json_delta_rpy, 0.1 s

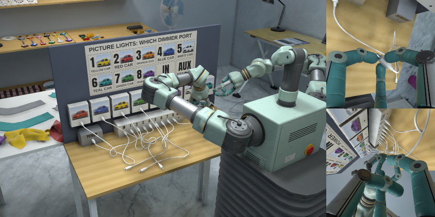R 522 -96 220, 43 74 -52, -89 24 -39, 31, tips 0 29 103, 18 10 147, -18 10 147. L 531 -6 165, 37 -37 -85, 60 -60 53, 13, tips 0 16 132, 12 -7 132, -12 -7 132. Base. Camera -650 927 924, 76 -46 -47, -51 -86 0

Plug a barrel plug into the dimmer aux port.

{"right": {"position": {"x": -3.1, "y": 7.3, "z": -1.7}, "rotation": {"roll": 0.9, "pitch": -0.1, "yaw": 0.0}}, "left": {"position": {"x": 2.4, "y": 2.2, "z": 0.6}, "rotation": {"roll": -1.1, "pitch": -1.0, "yaw": -2.9}, "grip": 0.07}}
